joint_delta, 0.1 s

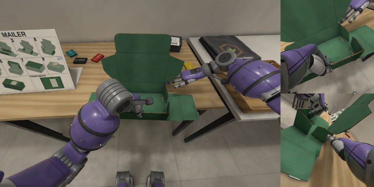R joints 78 51 -54 75 109 -69 -76, 529 -229 807, 2 14 -99, 12 98 14, 30, tips 55 104 74, 27 144 96, 4 153 102, -17 142 101. L joints 44 11 -38 134 15 -114 54, 357 3 840, -28 -23 -93, -96 1 29, 0, tips 18 -38 124, 28 -50 125, 7 -52 125, -10 -43 56. Torso joints 393. Base. Head 0 55. Camera 171 1 1261, 57 0 -82, 0 -100 0

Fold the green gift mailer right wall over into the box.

R499506509477509482475500t500501500i500500501m500499501r500503495 L500500502499504500499501t503466483i492514494m497512493r500500500 B500500500 E501499
